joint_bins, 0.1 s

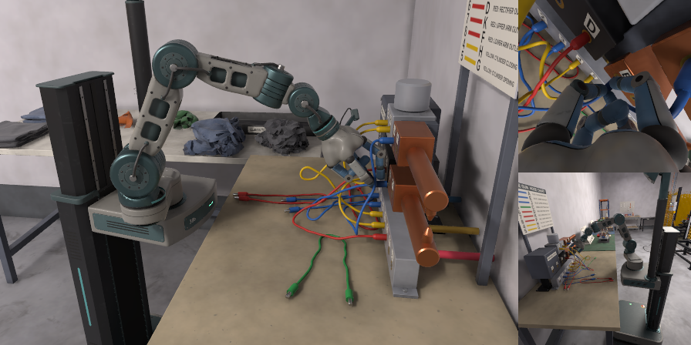R joints 67 -90 17 97 2 26 92, 636 57 167, 60 22 -77, 34 -94 0, 0, tips 0 -7 156, 25 0 157, 0 10 157, 23 0 98. Torso joints 555. Base. Camera 756 -963 601, -34 86 -38, 93 36 -2

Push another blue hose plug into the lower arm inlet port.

128 128 128 128 128 128 128 0 128 121 133 128 128 128 128 128 128 128 128 128 128 128 128 128
